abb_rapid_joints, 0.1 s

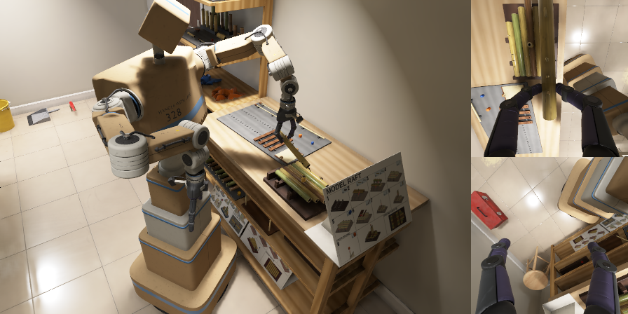R joints 101 41 -103 123 -84 5 60, 316 -278 203, -4 -4 -100, -35 94 -2, 126, tips 0 -74 146, 0 74 147. L joints 115 13 -119 79 -70 27 -144, 465 180 272, 4 -2 -100, -49 -87 0, 17, tips 0 16 145, 0 -17 146. Torso joints 588. Base. Camera 774 -901 1010, -35 72 -60, 89 45 1
T_ROB_R: MoveAbsJ [101.2,41.2,-102.8,122.9,-83.6,5.3,60.3], vmax, fine, tool0;
T_ROB_R: g_MoveTo 126.1;
T_ROB_R: Set_thumb [0.0,-74.4,146.1];
T_ROB_R: Set_index [0.0,73.7,146.7];
T_ROB_L: MoveAbsJ [115.4,13.0,-119.0,79.2,-69.6,26.5,-143.8], vmax, fine, tool0;
T_ROB_L: g_MoveTo 16.9;
T_ROB_L: Set_thumb [0.0,16.0,145.1];
T_ROB_L: Set_index [0.0,-17.5,146.0];
Set_torso [587.6];
Set_base [0.0,0.0,0.0];

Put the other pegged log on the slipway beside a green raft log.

T_ROB_R: MoveAbsJ [101.2,41.1,-102.8,122.9,-83.6,5.4,60.4], vmax, fine, tool0;
T_ROB_R: Set_index [0.0,73.6,146.8];
T_ROB_L: MoveAbsJ [115.5,13.2,-119.0,79.4,-69.6,26.4,-143.7], vmax, fine, tool0;
T_ROB_L: g_MoveTo 2.3;
T_ROB_L: Set_thumb [0.0,-12.9,128.8];
T_ROB_L: Set_index [0.0,25.1,118.5];
Set_base [0.6,0.5,-1.4];
